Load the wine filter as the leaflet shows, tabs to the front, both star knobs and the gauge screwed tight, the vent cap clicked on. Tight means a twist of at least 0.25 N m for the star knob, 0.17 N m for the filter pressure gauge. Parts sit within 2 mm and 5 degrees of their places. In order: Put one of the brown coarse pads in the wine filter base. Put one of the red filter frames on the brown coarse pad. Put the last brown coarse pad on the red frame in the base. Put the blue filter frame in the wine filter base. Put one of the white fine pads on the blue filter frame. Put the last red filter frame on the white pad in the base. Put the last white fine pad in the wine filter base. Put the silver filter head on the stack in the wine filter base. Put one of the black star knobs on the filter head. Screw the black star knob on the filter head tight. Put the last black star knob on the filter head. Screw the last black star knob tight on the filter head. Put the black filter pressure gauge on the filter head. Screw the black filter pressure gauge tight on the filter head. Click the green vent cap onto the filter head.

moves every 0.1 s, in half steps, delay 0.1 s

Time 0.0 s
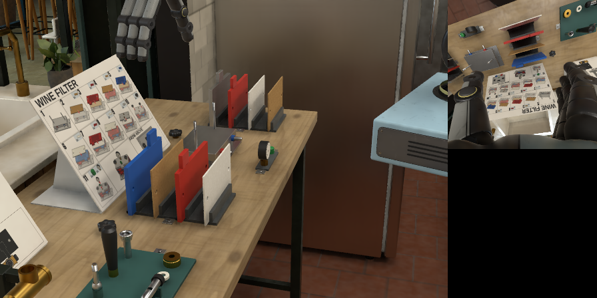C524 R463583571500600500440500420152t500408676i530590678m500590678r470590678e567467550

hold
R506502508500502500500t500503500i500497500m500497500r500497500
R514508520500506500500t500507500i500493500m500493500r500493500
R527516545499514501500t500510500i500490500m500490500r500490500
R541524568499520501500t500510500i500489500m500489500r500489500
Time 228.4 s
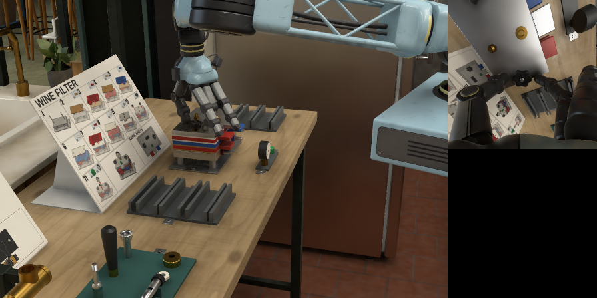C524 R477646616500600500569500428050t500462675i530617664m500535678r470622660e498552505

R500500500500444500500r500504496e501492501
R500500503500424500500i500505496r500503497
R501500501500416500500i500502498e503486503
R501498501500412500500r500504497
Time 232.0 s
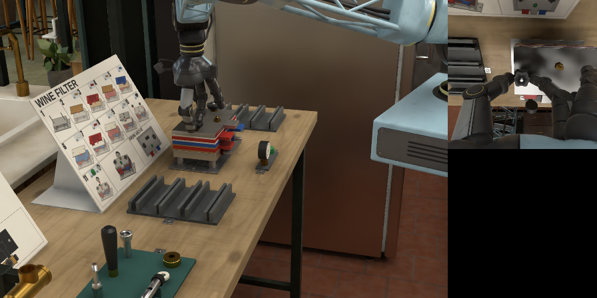C524 R477647616500600500544500590028t500472675i530613666m500523678r470614665e501539510

R501498501500584500500i500492505r500492505e494524489
R501498501500588500500i500492505r500492505
R500498500500588500500i500492505r500492505e494526489
R501498501500588500500i500493504r500492504
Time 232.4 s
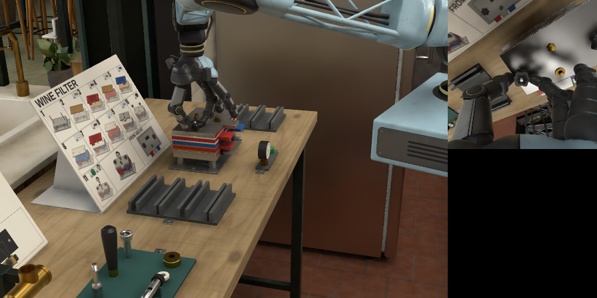C524 R477647616500600500587500550028t500472675i530604672m500523678r470605672e500544508

R501498501501588501500e495524490
R501498501501584501500
R501498501500576500500r500496502e495522493
R500498503500564500500
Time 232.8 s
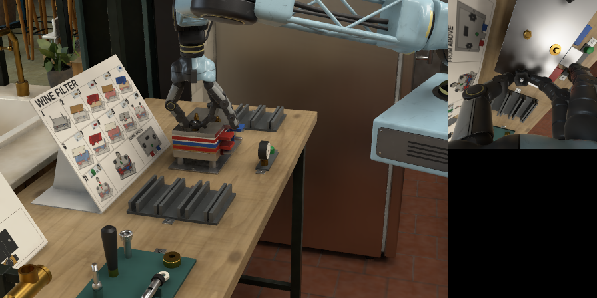C524 R477647616500600501600500493028t500472675i530599675m500523678r470598675e499548506

R500498503500550500500
R501498501500536500500
R501498501500526500500
R501498501500518500500e499506499
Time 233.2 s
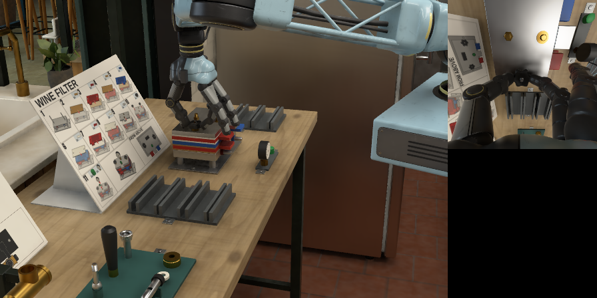C524 R477647616500600500593500462028t500472675i530599675m500523678r470595677e499550506

R501498501501512501500
hold
R503498503500504500500
R502498504
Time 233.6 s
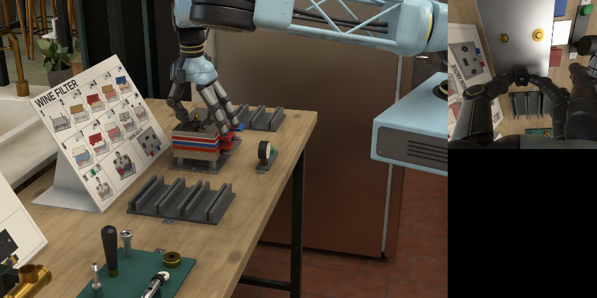C524 R477647616500600501590500457028t500472675i530599675m500523678r470595677e498551505

hold
hold
Rt500518494i500499500m500473489
Rt500502500i500499500m500497500
Rt500499500i500501500m500500501
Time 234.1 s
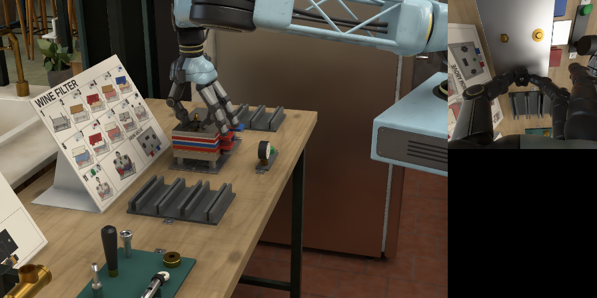C524 R477647616500600500590500457030t500471675i530597675m500524678r470595677e498551506

Ri500501500m500500499
Rt500499499m500500499
Rm500500499
Rt500496500m500503500
Rt500491500i500512492m500510500r500515492
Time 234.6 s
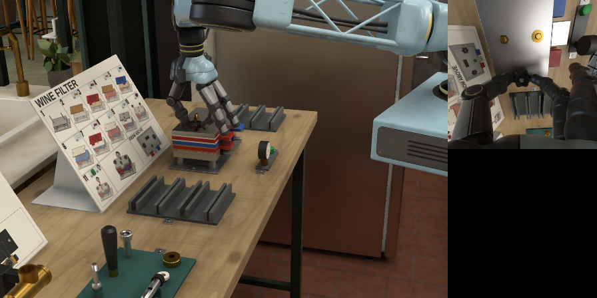C524 R477647616500600500590500456034t500469675i530599675m500527678r470595677e498551506

Rt500486500i500519488m500514500r500522487
Rt500487500i500520487m500513500r500522486
Rt500488501i500515489m500512500r500515489
Rm500508500r500510492
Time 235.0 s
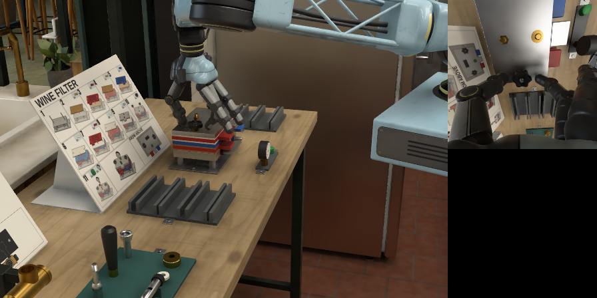C524 R477647616500600500590500455060t500457675i530618663m500540678r470615665e498551506

Ri500505496r500507494
Rt500498500i500504496
R500496500
R500490500r500501499
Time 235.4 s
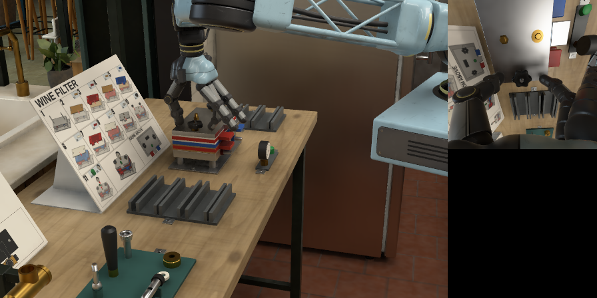C524 R477647616500600500590500455071t500451676i530623659m500546678r470624658e498550506

R500482500
R500470500
R501462501500498500500e505482497
R503458500499494501500e505480497
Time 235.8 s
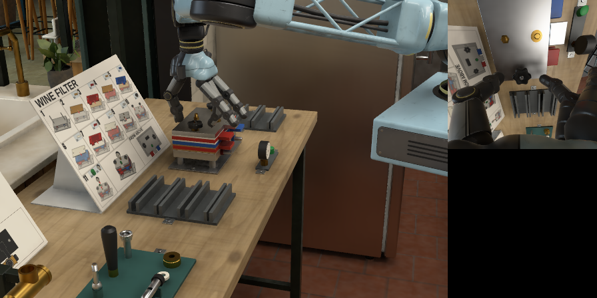C524 R477642616500600500590500456072t500451676i530624657m500546678r470624657e499547505

R508464500500478500500e507478498
R518472500500450500500e508470500
R527482500500430500500e510466501
R534490501500422500500e510464504
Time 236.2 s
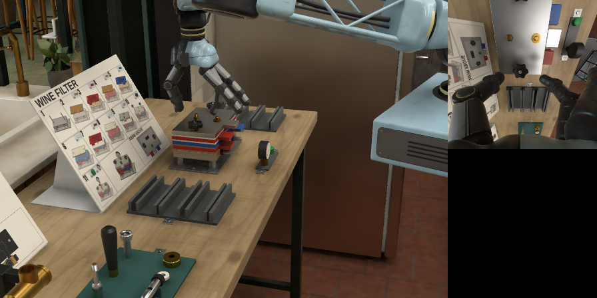C524 R480635616500600500598500478072t500451676i530624657m500546678r470624657e501542505

R537496501500420500500e511464502
R538498499499420499500e512464505
R538498499499420499500e512464505
R538498499501420499500e513464506
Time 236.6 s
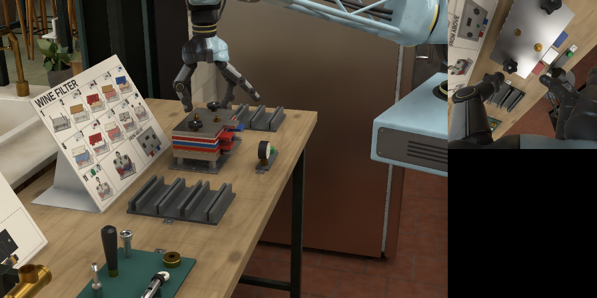C524 R487635616499600500594501534072t500451676i530624657m500546678r470624657e503534506

R538498499501418499500e514462505
R537498498500418500500e515462508
R535498499499420499500e516460512
R537498501501420499500e518460513
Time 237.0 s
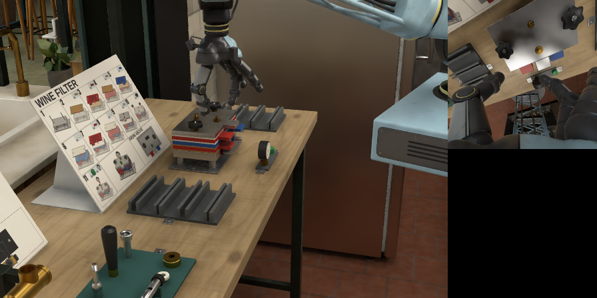C524 R495634616499600500560500580072t500451676i530624657m500546678r470624657e506526508

R534498498500418500500e518458513
R534498498500418500500e519458514
R534498501500418497500e521458519
R535498499500418497500e524456518
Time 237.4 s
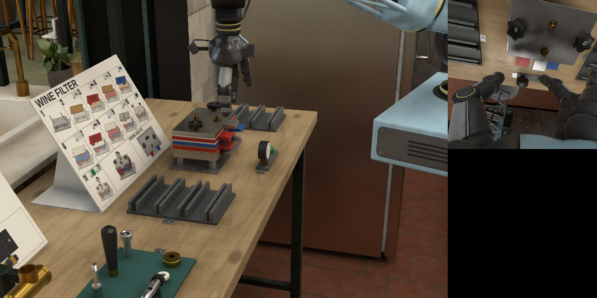C524 R502634616499600500506500600072t500451676i530624657m500546678r470624657e511517511

R535496499500418500500e525454520
R535500499500418500500e525454523
R535500499500416500500e527454524
R534504498500414497500e530454527
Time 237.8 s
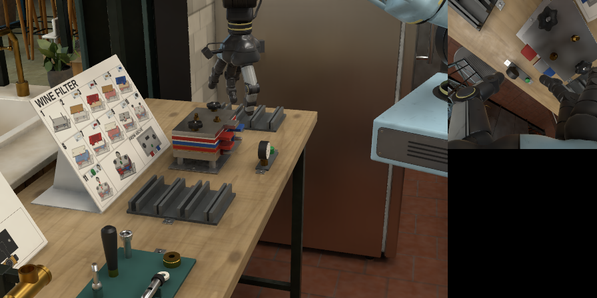C524 R509634616499600500450499587072t500451676i530624657m500546678r470624657e516507516

R532508497501414499500e530456529
R529514494500414500500e529460528
R529518491500414500500e527464532
R528522490499414499500e529466534
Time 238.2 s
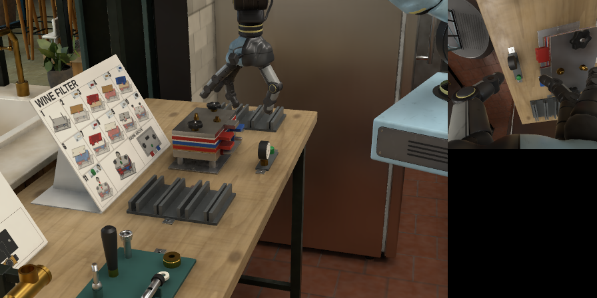C524 R515636615499600500409499542072t500451676i530624657m500546678r470624657e522499522

R526522491501414499500e529466537
R525524493500412500500e529468539
R522524493500412500500e528470544
R515524495500410500500e527474545
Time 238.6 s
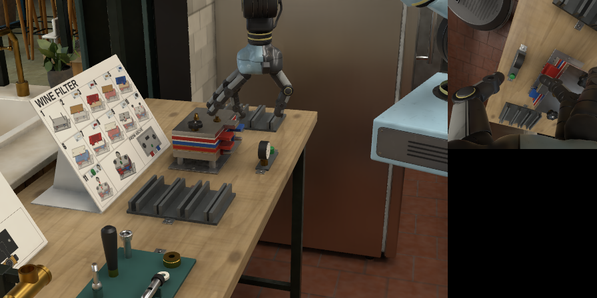C524 R521641613499600500402499481072t500451676i530624657m500546678r470624657e528492531

R508526497500406500500e525478547
R503526497500406500500e524484548
R501526499500410500500e521488548
R500526500500420500500
